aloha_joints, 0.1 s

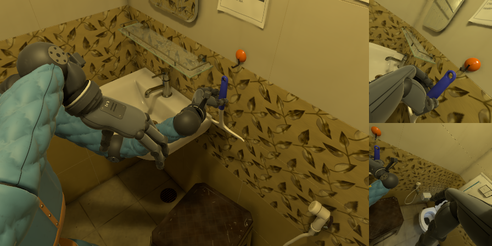R joints 128 3 -77 96 -95 103 -88, 427 69 1196, 0 0 -100, 100 0 0, 96, tips 17 -13 122, 29 106 123, 6 107 125, -18 107 121. L joints 43 10 -7 97 -56 -96 129, 619 452 1035, 79 51 -33, 55 -83 5, 20, tips 17 -26 123, 25 -62 124, 6 -63 125, -14 -58 121. Torso joints 314. Camera 561 -280 1609, -6 72 -69, 100 9 0
[0.746, 0.171, -0.130, 1.700, -0.980, -1.676, 2.255, 0.21, 0.017, -0.026, 0.123, 0.025, -0.062, 0.124, 0.006, -0.063, 0.125, -0.014, -0.058, 0.121, 2.232, 0.058, -1.350, 1.682, -1.657, 1.794, -1.539, 1.00, 0.017, -0.013, 0.122, 0.029, 0.106, 0.123, 0.006, 0.107, 0.125, -0.018, 0.107, 0.121, 0.314]

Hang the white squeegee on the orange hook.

[0.783, 0.206, -0.108, 1.684, -0.956, -1.669, 2.184, 0.05, 0.019, -0.054, 0.113, 0.024, -0.048, 0.119, 0.006, -0.052, 0.119, -0.014, -0.055, 0.120, 2.231, 0.058, -1.351, 1.683, -1.657, 1.794, -1.539, 1.00, 0.017, -0.013, 0.122, 0.029, 0.106, 0.124, 0.006, 0.107, 0.125, -0.018, 0.107, 0.121, 0.314]
